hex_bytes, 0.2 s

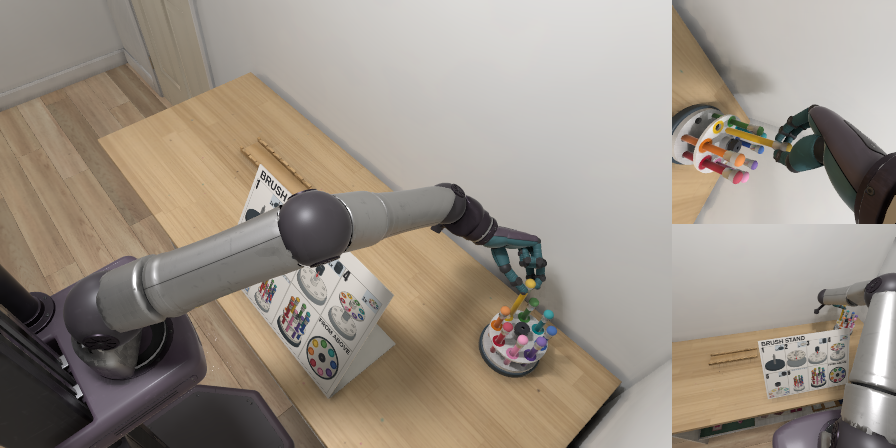R 375 800 478, 36 55 -75, 89 4 46, 10, tips 15 35 125, 24 60 125, 6 60 125, -10 43 55, -22 41 51. Base. Camera 1836, 0 79 62, 100 0 0

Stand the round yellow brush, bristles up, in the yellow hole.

8167F3804863815850FFF800800800800800800800800800800800800800800800800800800
